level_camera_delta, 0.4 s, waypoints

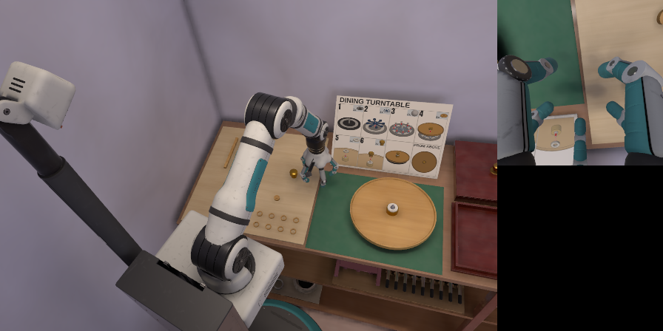R 66 1243 915, 0 100 0, -20 0 98, 86, tips 0 -58 147, 47 -15 147, 28 39 147, -28 38 147, -46 -15 147. Base. Camera 1352, -13 78 62, 99 17 0

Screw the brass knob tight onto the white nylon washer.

R420520555501487500474t500517500i488504500m493489500r507489500l512504500 B500500500
